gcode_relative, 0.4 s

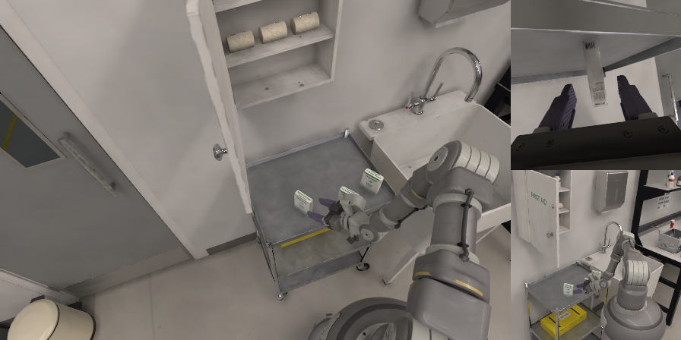R 314 -407 85, 86 -24 -45, 27 96 0, 60. Camera 188 97 997, 36 -50 -79, -88 -45 -12

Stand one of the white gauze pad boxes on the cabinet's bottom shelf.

G91 G1 X30.8 Y-7.7 Z-6.6
